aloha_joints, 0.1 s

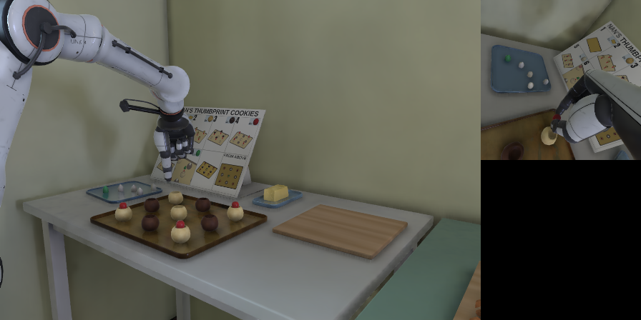R joints -13 20 86 12 49 -55, 699 231 92, 1 0 -100, 76 65 1, 2, tips 22 50 176, 23 83 178, 10 64 89, -14 60 80, -31 59 73. Torso joints 320. Base. Camera -85 -568 343, 81 56 -19, 57 -82 -1
[-0.225, 0.350, 1.501, 0.207, 0.864, -0.952, 0.02, 0.022, 0.050, 0.176, 0.023, 0.083, 0.178, 0.010, 0.064, 0.089, -0.014, 0.060, 0.080, -0.031, 0.059, 0.073, 0.320, 0.000, 0.000, 0.000]

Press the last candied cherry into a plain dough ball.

[-0.187, 0.346, 1.533, 0.235, 0.860, -1.010, 0.00, 0.023, 0.060, 0.174, 0.024, 0.074, 0.175, 0.010, 0.064, 0.089, -0.015, 0.060, 0.080, -0.030, 0.059, 0.073, 0.320, 0.000, 0.000, 0.000]
